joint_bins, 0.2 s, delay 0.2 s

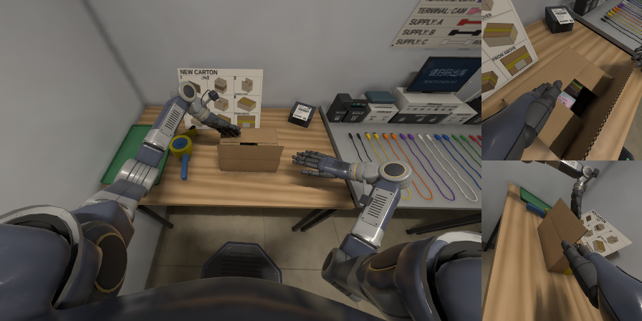R joints 58 17 -25 96 64 -103 -73, 416 -259 875, 15 25 -96, 48 83 29, 29, tips 55 104 74, 27 143 97, 4 152 104, -18 145 98, -40 123 85. L joints 22 56 -43 61 69 -97 9, 520 89 927, -63 -31 -71, -74 50 45, 30, tips 55 -104 74, 26 -144 97, 4 -153 102, -15 -142 102, -40 -122 86. Torso joints 585. Base. Head 3 56. Camera 102 3 1434, 56 3 -83, 6 -100 0

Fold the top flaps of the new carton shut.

128 128 128 129 128 128 129 75 128 128 128 128 128 128 128 128 128 128 128 128 128 128 128 128 128 128 129 128 128 128 80 128 128 128 128 128 128 128 128 128 128 128 128 128 128 128 128 128 128 128 128 128
